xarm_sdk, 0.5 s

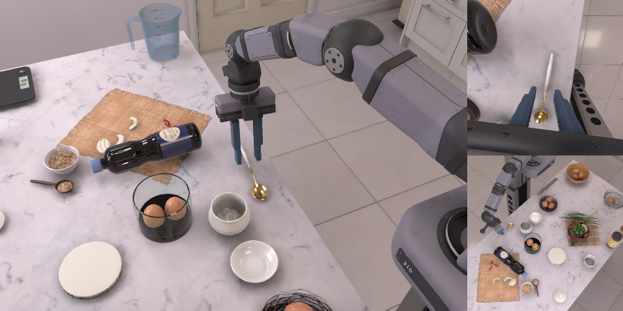R 201 -486 36, 3 24 -97, -99 13 0, 37. Camera 520 163 809, -27 -63 -73, -92 40 0
arm.set_servo_cartesian([200.8, -485.8, 35.6, -179.9, 13.8, -97.6])
arm.set_gripper_position(248)

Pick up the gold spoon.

arm.set_servo_cartesian([200.4, -486.2, 16.2, -179.9, 13.8, -97.6])
